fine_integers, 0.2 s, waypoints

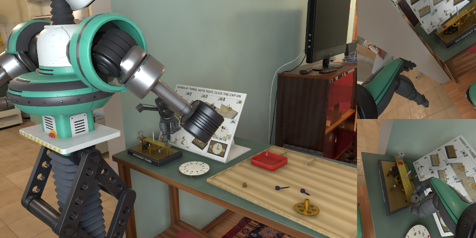R 402 22 915, 0 -1 -100, 74 67 -1, 31, tips 15 24 124, 24 69 126, 7 70 126, -10 40 66, -21 39 60. L 229 381 942, 0 1 -100, -100 0 0, 96, tips 15 12 123, 21 -106 124, 4 -106 125, -13 -107 122, -28 -104 102. Base. Camera -470 -890 1390, 69 66 -29, 68 -73 -5
40203,2234,91509,12733,28706,-181,3109,1509,2375,12446,2394,6942,12555,675,7026,12555,-979,4019,6610,-2097,3879,5997,22868,38123,94180,-22210,22171,71,9600,1505,1200,12308,2111,-10567,12423,400,-10621,12530,-1255,-10688,12155,-2815,-10437,10222,0,0,0

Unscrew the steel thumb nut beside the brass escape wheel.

40235,2499,91668,19218,24776,-18,2217,1509,2870,12446,2393,6385,12554,675,6472,12552,-986,4037,6609,-2072,3864,5996,22880,38147,94147,-22211,22171,70,9600,1502,1199,12308,2112,-10567,12423,400,-10620,12530,-1256,-10690,12154,-2816,-10436,10223,2,-1,0
